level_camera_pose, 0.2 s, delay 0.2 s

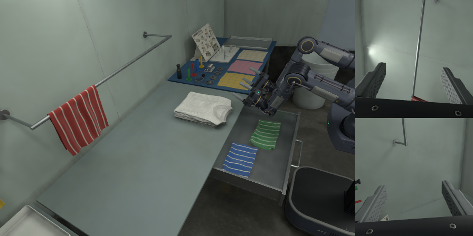R 396 707 1319, -78 -43 45, 37 -90 -21, 80. L 292 706 1138, -79 -42 45, -36 91 21, 80. Base. Camera 1772, -7 61 79, 99 11 0
R599677580422457545537410479080 L573676534421458545464591521080 B500500500

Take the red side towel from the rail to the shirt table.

L573677534421458545464591521080 B508538501
